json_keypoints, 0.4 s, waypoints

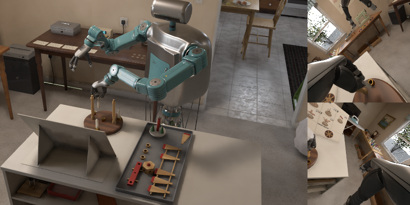R 484 -295 230, 0 0 -100, 100 0 0, 96, tips 15 -12 123, 21 106 124, 4 106 125. L 486 -71 133, 6 -1 -100, -73 68 -5, 2, tips 15 -37 124, 21 -50 125, 4 -58 125. Base. Camera 1205 1465 1157, -50 -69 -53, -83 56 6
{"right": {"points": [484.5, -295.0, 350.3, 426.4, -295.3, 230.3, 542.4, -295.2, 230.3], "thumb": [15.0, -11.9, 123.1], "index": [21.2, 105.6, 124.3], "middle": [4.0, 106.1, 125.3]}, "left": {"points": [478.8, -70.1, 252.5, 477.8, -63.7, 132.2, 494.1, -78.8, 133.3], "thumb": [15.5, -36.8, 123.7], "index": [21.3, -50.3, 125.2], "middle": [3.7, -57.7, 125.3]}, "base": [0.0, 0.0, 0.000]}

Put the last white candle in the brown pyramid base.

{"right": {"points": [484.3, -295.1, 350.4, 426.4, -295.2, 230.4, 542.4, -295.1, 230.4]}, "left": {"points": [498.9, -88.7, 232.9, 499.8, -82.5, 112.7, 515.6, -94.8, 113.8], "thumb": [15.5, -45.7, 120.8], "index": [20.8, -47.0, 123.9], "middle": [4.2, -51.9, 122.5]}, "base": [0.1, 0.0, 0.000]}
